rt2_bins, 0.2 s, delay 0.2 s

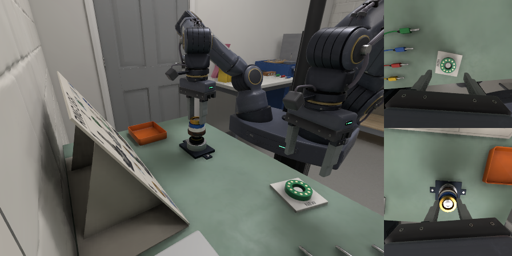R 464 -117 994, 0 0 -100, -1 -100 0, 41. L 442 203 983, -1 0 -100, -35 -94 0, 79. Base. Camera 875 302 1223, -62 -67 -41, -73 68 0

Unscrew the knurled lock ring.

0 128 128 128 128 128 128 116 128 128 128 128 128 128 72 128 128 128
